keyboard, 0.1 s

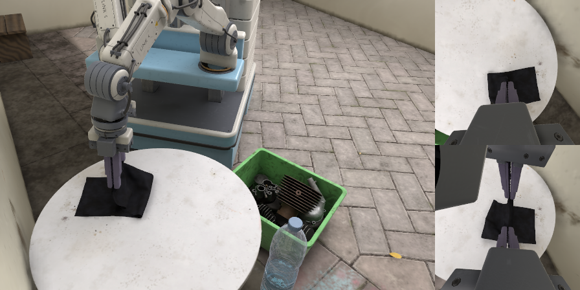R -223 546 625, 4 83 -55, -99 -2 -10, 3. L -213 542 531, -8 99 -11, -100 -7 5, 3. Camera 960, 3 62 78, 100 -4 0

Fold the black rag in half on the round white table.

R> a5 f10 e1 x2 L> a7 f10 x2
